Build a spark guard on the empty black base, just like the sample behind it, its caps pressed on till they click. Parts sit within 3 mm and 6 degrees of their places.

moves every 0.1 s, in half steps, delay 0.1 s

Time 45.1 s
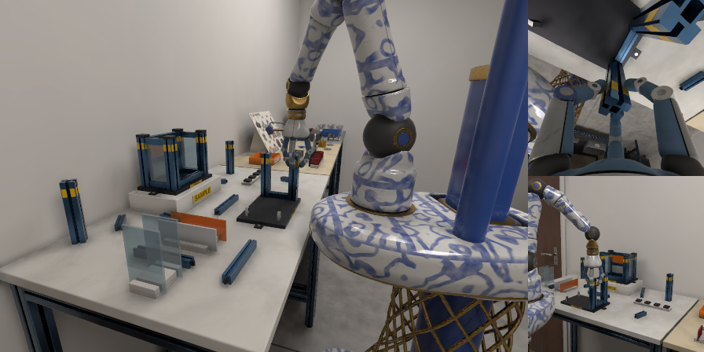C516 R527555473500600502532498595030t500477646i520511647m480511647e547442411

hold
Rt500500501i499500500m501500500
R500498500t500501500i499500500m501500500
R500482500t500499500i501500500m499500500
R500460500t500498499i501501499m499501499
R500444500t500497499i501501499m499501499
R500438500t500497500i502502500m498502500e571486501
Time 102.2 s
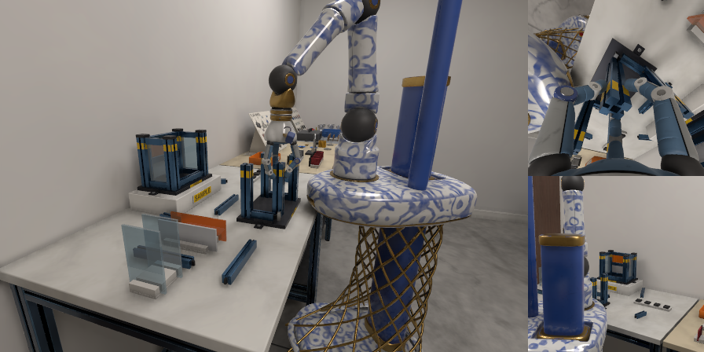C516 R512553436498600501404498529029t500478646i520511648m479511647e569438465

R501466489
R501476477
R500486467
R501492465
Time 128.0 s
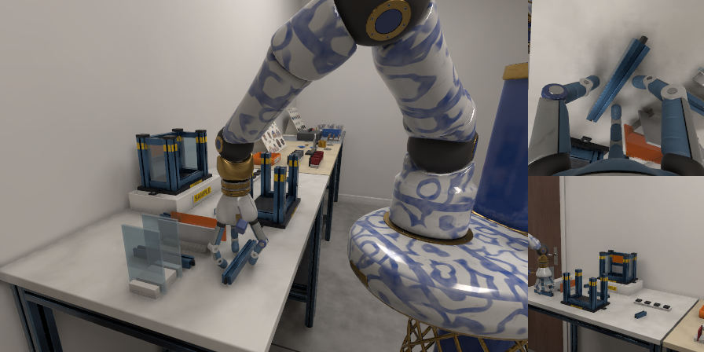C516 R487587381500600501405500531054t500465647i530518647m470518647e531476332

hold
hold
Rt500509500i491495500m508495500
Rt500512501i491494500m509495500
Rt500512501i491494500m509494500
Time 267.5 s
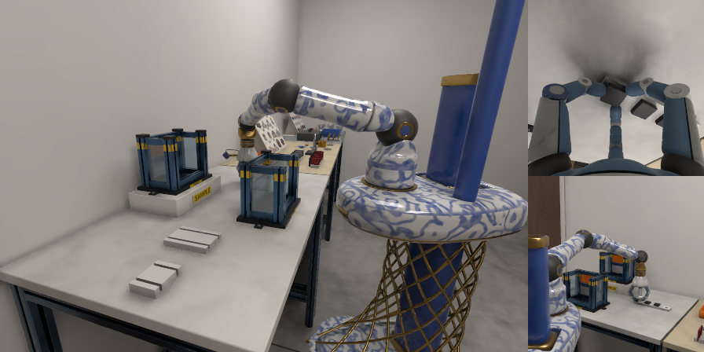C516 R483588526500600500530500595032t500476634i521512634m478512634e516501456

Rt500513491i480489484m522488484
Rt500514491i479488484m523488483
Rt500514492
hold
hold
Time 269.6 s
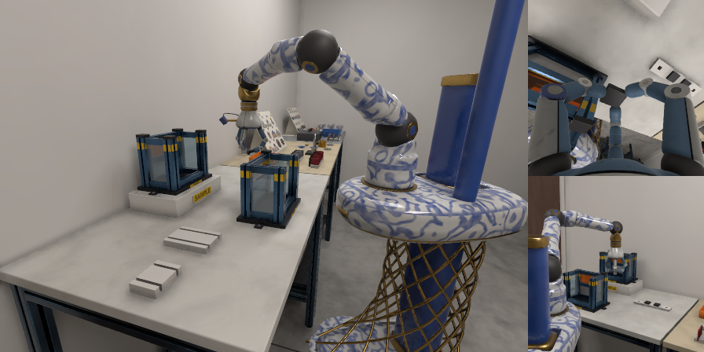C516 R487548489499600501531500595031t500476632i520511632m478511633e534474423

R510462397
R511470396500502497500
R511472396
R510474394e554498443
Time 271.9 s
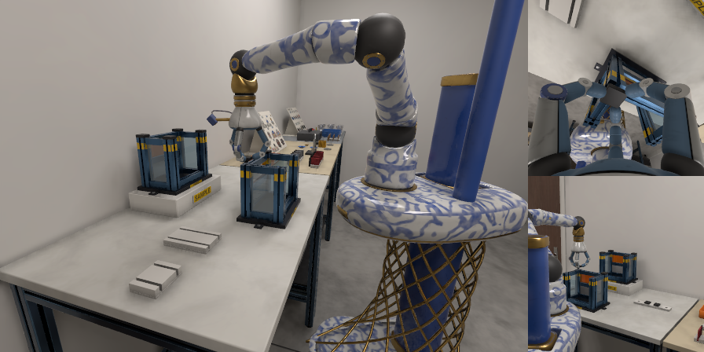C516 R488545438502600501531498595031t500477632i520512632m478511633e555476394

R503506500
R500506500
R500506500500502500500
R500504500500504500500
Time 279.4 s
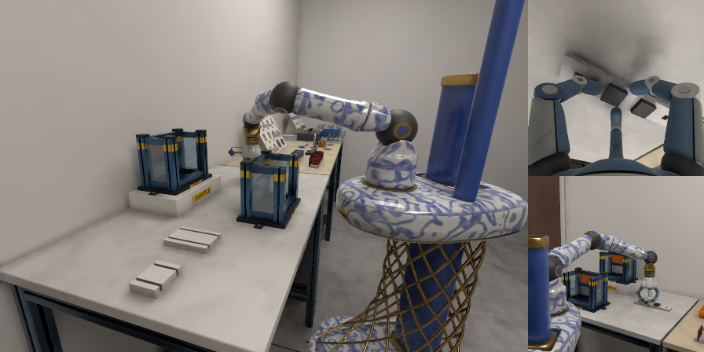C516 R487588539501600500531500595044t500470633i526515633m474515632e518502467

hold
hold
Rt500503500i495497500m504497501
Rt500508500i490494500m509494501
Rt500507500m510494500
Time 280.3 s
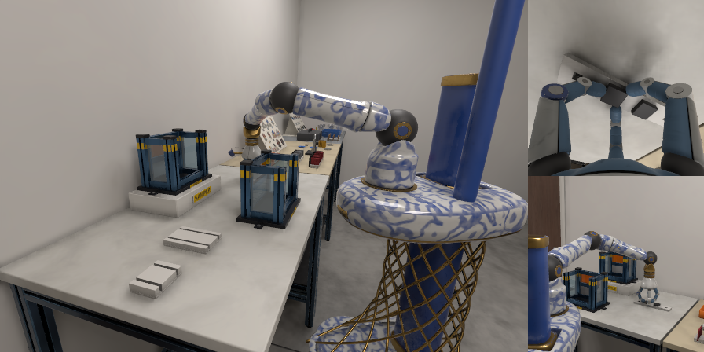C516 R488588539500600500531500595033t500476633i521512633m479512633e518502467

Rt500509495i484492490m516491490
Rm517491490
Rt500509495i484491490
Ri483491489m518491489
Rt500510495
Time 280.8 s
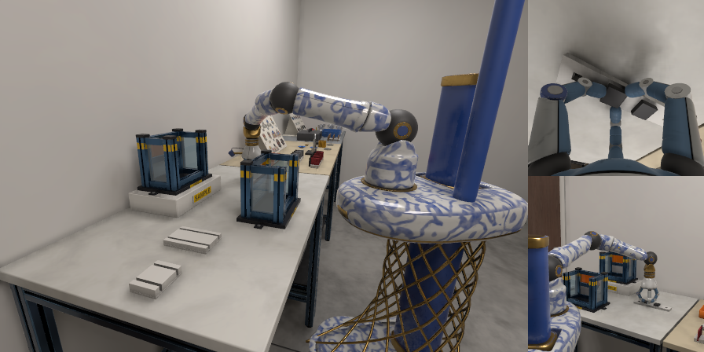C516 R488589539500600500531500595031t500477632i520511632m479512633e518502467

Rm519491488
R500496500t500511494i482491488m519490487
R500488500i481490487m520490487
R500480500
R500478500m521490486
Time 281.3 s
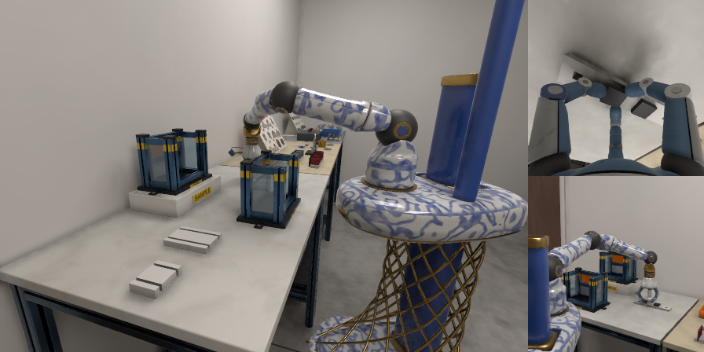C516 R488587539500600500531500595031t500477632i520511632m479512633e518501467

R500470497t500512493i480490486e502488493
R502454490500496500500m521490485e504478483
R507442472500488500500i479490485m522489485e506462468
R514438447500478500500i479489485e511446447
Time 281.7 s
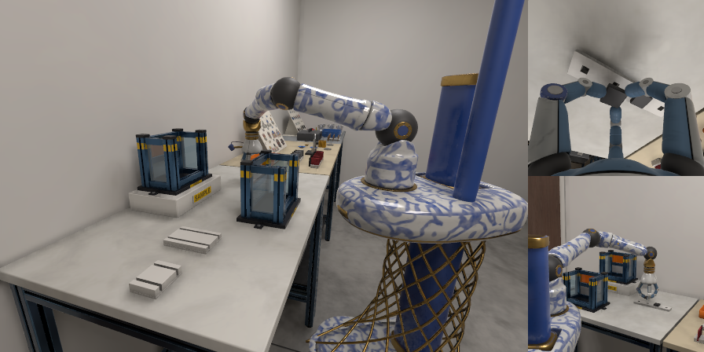C516 R488580538500600500529500596031t500477632i520511632m479512633e518498465

R518436430500472500500t500513492i478489484m523489483e518438430
R518432422499468499500e525438426
R518432422499468499500e531438429
R520434420499468499500e538440431
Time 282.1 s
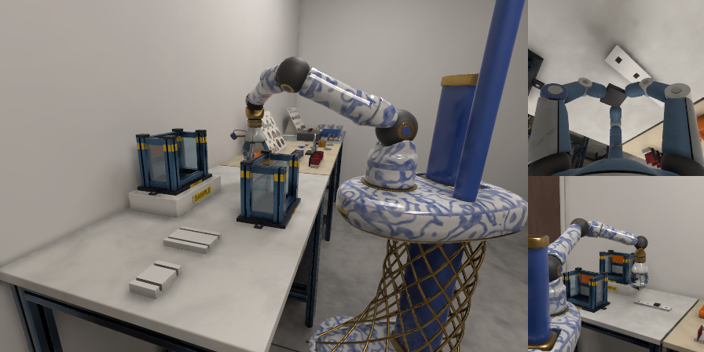C516 R491566524499600501510499600031t500477632i520511632m479512633e522484451

R520434420500466497500e545442433
R520432423500466497500e549446438
R518434422499468499500
R519436419499466499500
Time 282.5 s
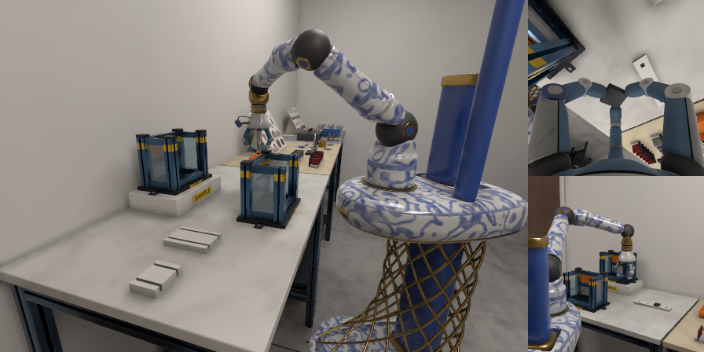C516 R495551507499600501484499599031t500477631i520511632m479512633e532471435

R522446413500464497500
R523462409500462497500e567464443
R524478404500460497500e568470444
R524486401500458497500e575472449
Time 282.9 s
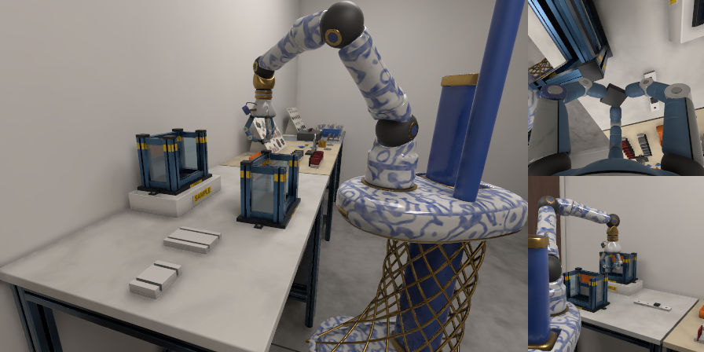C516 R500540488498600501458498591031t500477631i520511632m479512633e547460423

R524488398500458497500e578474455
R524488398500456497500e577478460
R524488398499456499500e577482466
R525488397499458499500e577486469
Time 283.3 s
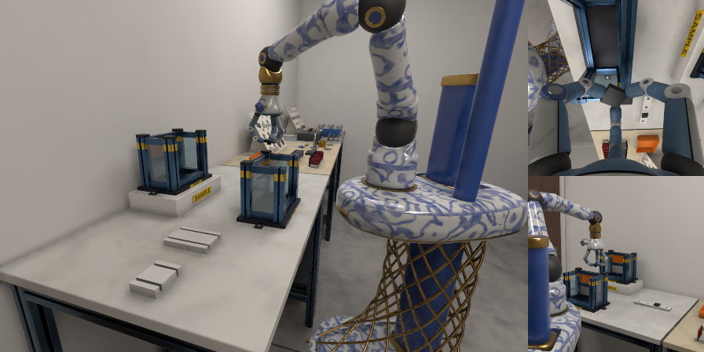C516 R505537466499600502431498573031t500477631i520511632m479512633e564455412

R525490399500458497500
R525490402500458497500
R520502415499464499500
R515522433499472499500
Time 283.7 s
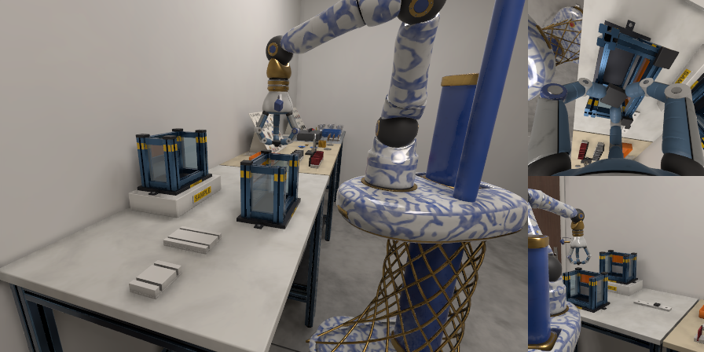C516 R510535444499600502412498547031t500477631i520511633m479512633e581452406

R509538457499482499500t500512493m524490483
R504546478500490500500
R502538493e491510490
hold
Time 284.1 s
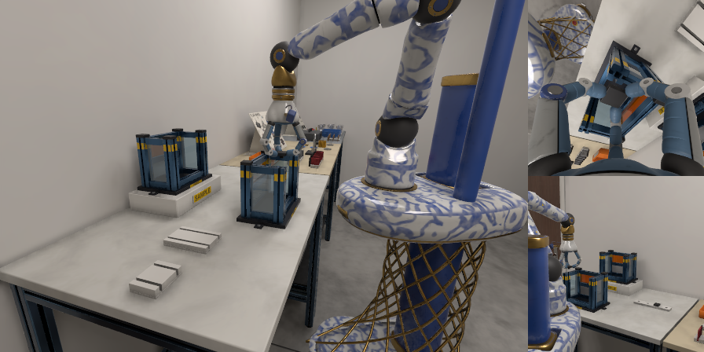C516 R513542433499600502406498533031t500477631i520511633m479512633e585453404

R500502500
hold
R500500500
hold
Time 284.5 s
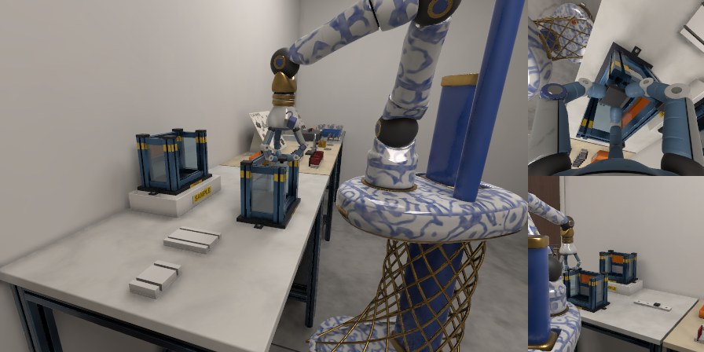C516 R513544433499600502406498533031t500477631i520511633m479512633e584454403

Rt500512494i477489483
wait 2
R495504486499500499500
R493508474499500496500
R494508481
R499506493
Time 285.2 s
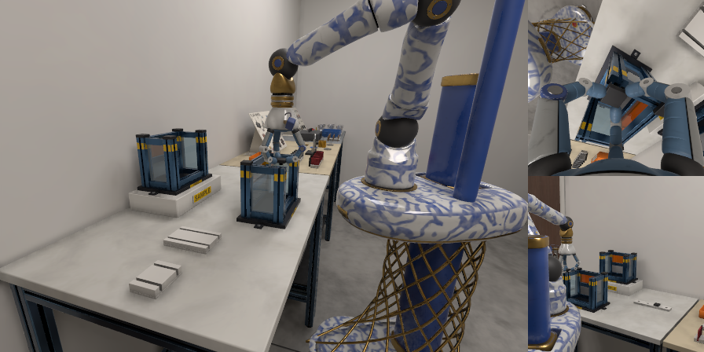C516 R512545430500600502406500533031t500477632i520511633m479512633e583454402

R500506500
R500506503
R500506503499502501500
R500506500499504501500
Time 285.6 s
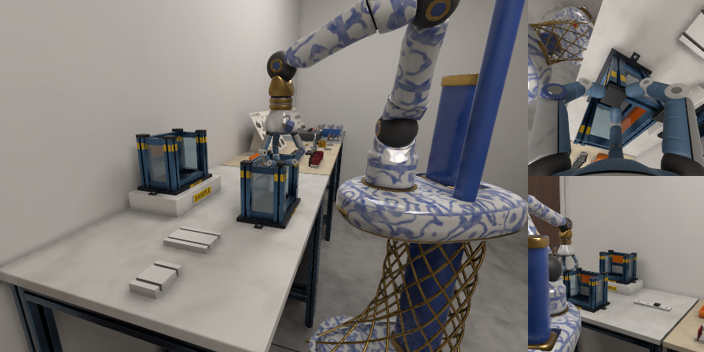C516 R512547430501600501406500533031t500477632i520511633m479512633e582455401

R500504500500504500500
R500502500500504500500
hold
hold
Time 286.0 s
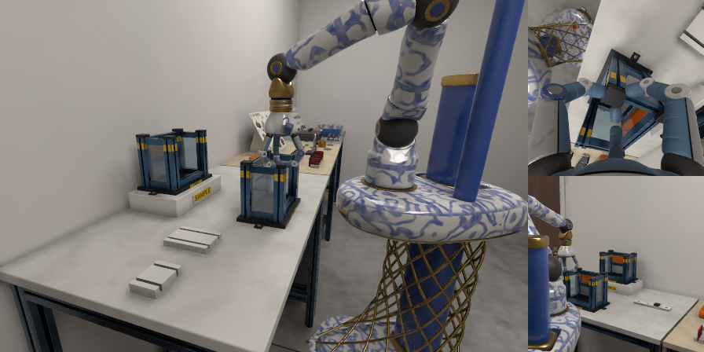C516 R512548430500600501407500536031t500477632i520511633m479512633e582455401

Rt500509496i481492488m519492488
Rt500503499i493497497m507497497
Rt500499500i501500500m500500501
Rt500498500i501501500m499501500
Rt500498500i502501500m498501500
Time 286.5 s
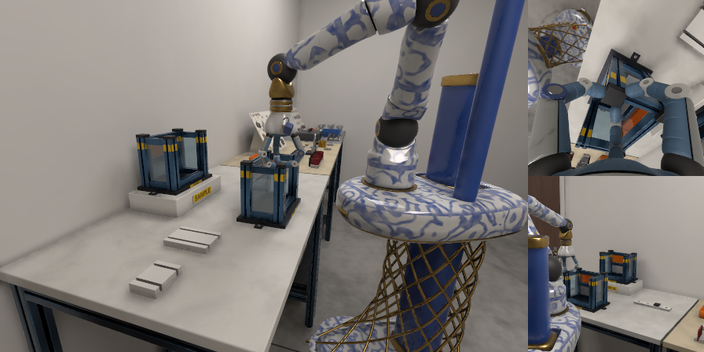C516 R512548430500600501407500536032t500477632i521511633m479512633e582455401

Rt500497500i502501500m498501499
Rt500495500i505503500m496503500
Rm497502499
Ri503502500m498502500
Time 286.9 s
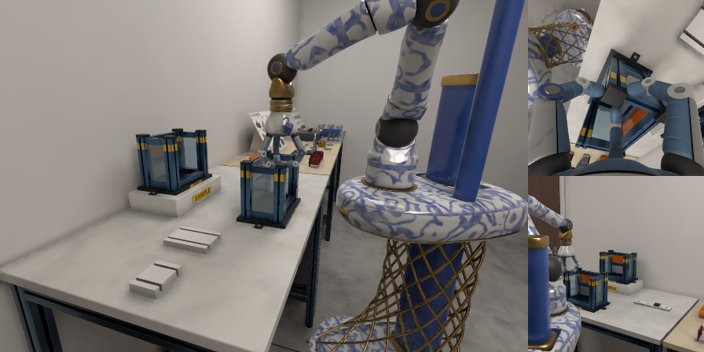C516 R512548430500600501407500536038t500473632i523513633m476513633e582455401

Rt500499501
R500496500
R500486500
R497476500
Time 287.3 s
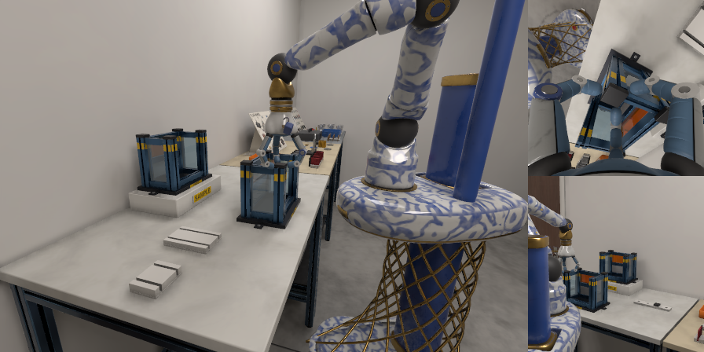C516 R512548430500600501407500536044t500470633i526515633m474515633e582455401

R483482508
R468494512
R467502511497502500500
R477504507
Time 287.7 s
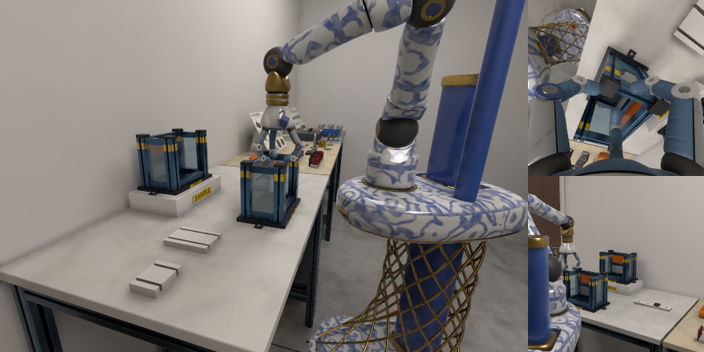C516 R508544431500600501407500536044t500470633i526515633m474515633e580455402

R491508505
R499512501
R501514499
R501516499
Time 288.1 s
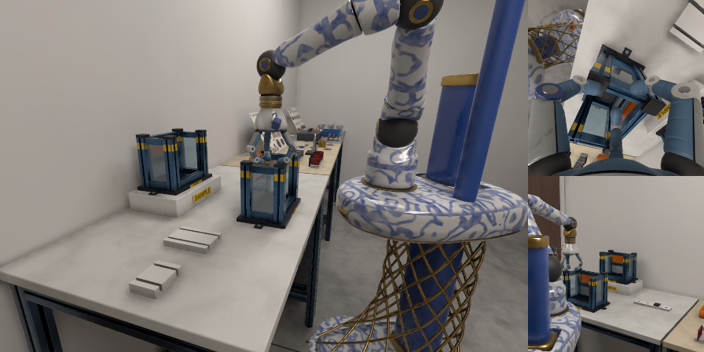C516 R505546432500600500407501537044t500470632i526515633m474515633e576456403

R501514499
R500514500501500501500
R500512500t500496505
hold
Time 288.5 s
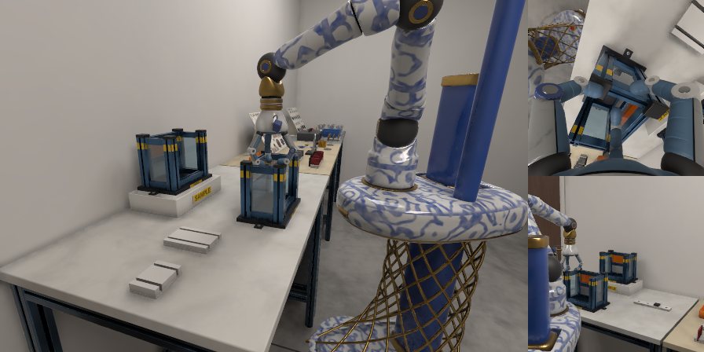C516 R506547432501600499407501537042t500473629i526515633m474515633e575456403

Rt500495507
Rt500494507
Rt500494508
R496502501t500493508e503504492
R494492503t500493508
R496486501t500494506
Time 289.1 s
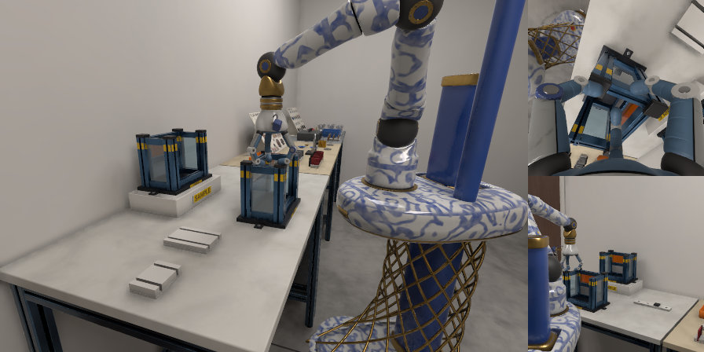C516 R506546432501600499407501537043t500471632i526515633m474515633e575456402

R499480501
R500466508t500499500
R499454520t500503496
R497460538500498500500t500504495
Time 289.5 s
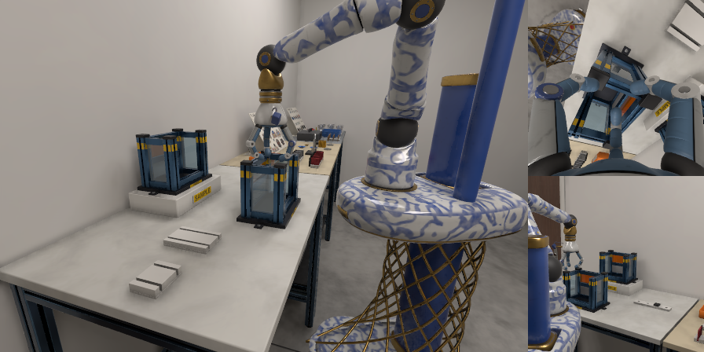C516 R505541433500600500407500537047t500466638i526515633m474515633e577455404

R493476558e482492522
R490496582t500502498e465496526
R488510594e454496536
R486516601e448498541
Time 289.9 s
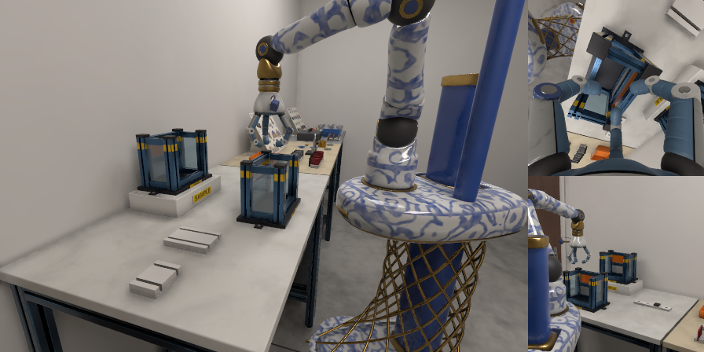C516 R504536445500600500407500536044t500470633i526515633m474515633e573452409

R487516603501498501500e445502541
R487516603e444506542
R489516601503498500500e444510545
R489516601e444514548
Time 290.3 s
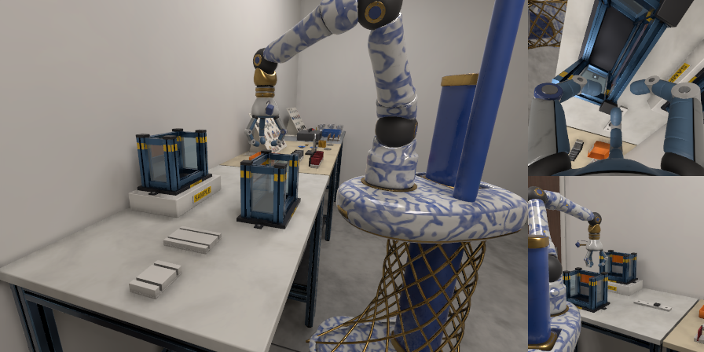C516 R501539468500600499406500535044t500470632i526515633m474515633e561453419

R487518600e441520551
R488526597501498501500e442524552
R489536596e442530555
R489544593e442534558
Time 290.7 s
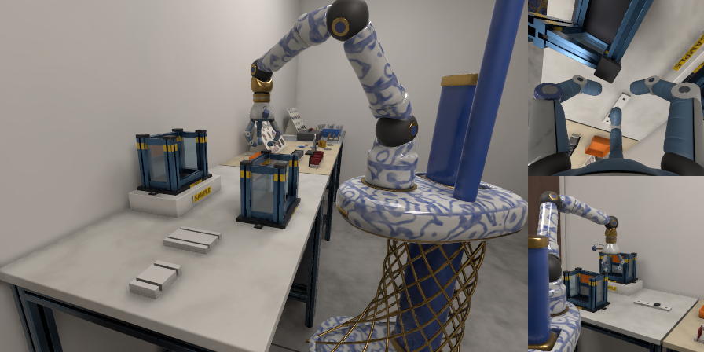C516 R498544490501600500406501534044t500470632i526515633m474515633e548457431

R489550590e446538559
R488550589501498501500e450542564
R488550589e454544568
R488552589e459546569
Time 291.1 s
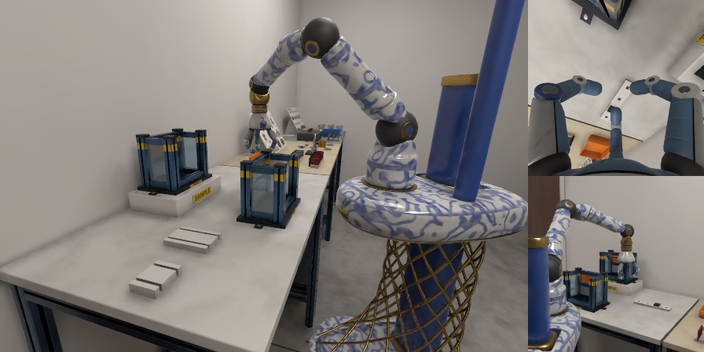C516 R496554510501600499406501533044t500470632i526515633m474515633e535466445

R488552589501498501500e465550572
R487552590e470554575
R487550590e476558575
R490550587
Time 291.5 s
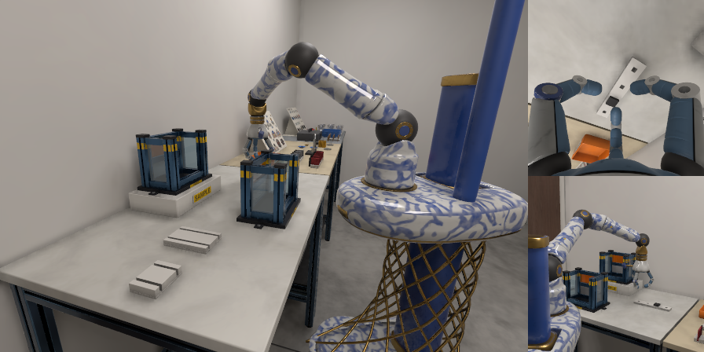C516 R493566530501600499405501532044t500470632i526515633m474515633e527477462

R490548582503498503500
R489540569
R492528551
R494516524
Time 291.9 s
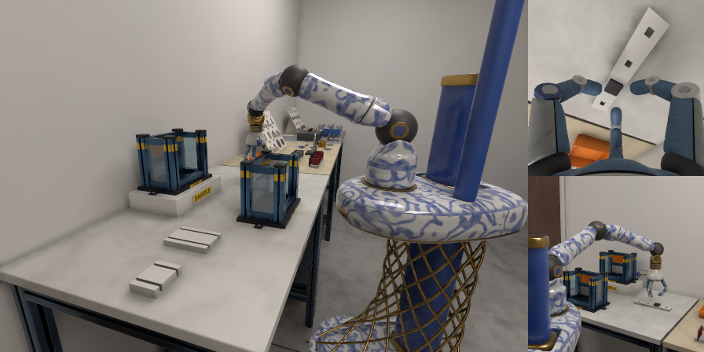C516 R491576548501600499405501531044t500470632i526515633m474515633e525490478

hold
hold
hold
hold
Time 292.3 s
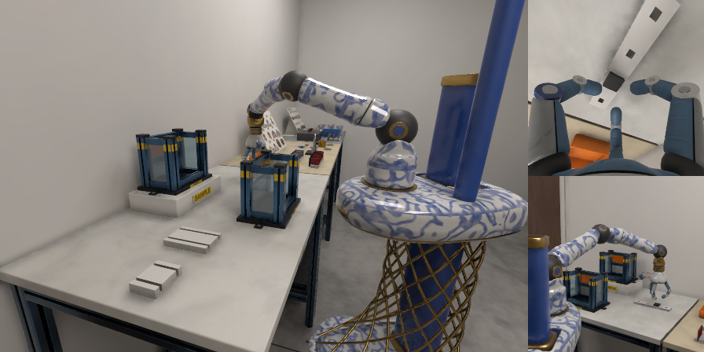C516 R491578551500600500405500531044t500470632i526515633m474515633e525492481

hold
hold
R500522503
R500544503500498500500
R500548503
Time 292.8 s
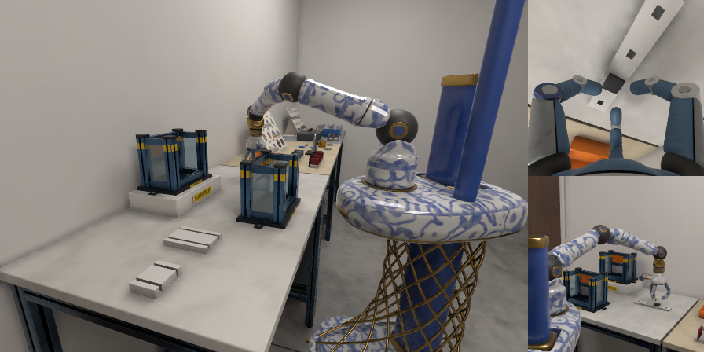C516 R491581551500600500405500531044t500470632i526515633m474515633e525493481

R500538500
R501522499e493516498
hold
hold
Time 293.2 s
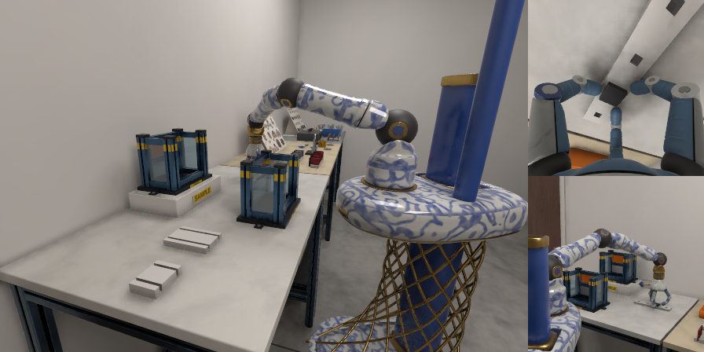C516 R491588551500600500405500531044t500470632i526515633m474515633e524498482

R500500500
Rt500504500i497499500m503498500
Rt500510500i492496500m507495500
Rt500503500i496498499m503498499
Rt500504498i494497497m505497497
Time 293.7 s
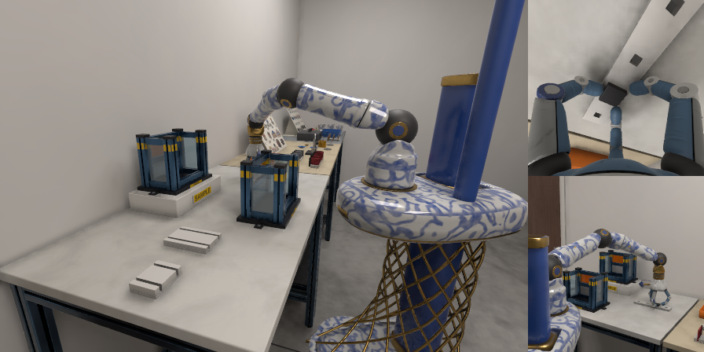C516 R491588551500600500405500531038t500474633i524514633m477514633e524498482

Rt500508494i489494491m512493491
Rt500515491i482490487m519489486
hold
Rt500510495i487493492m514492492
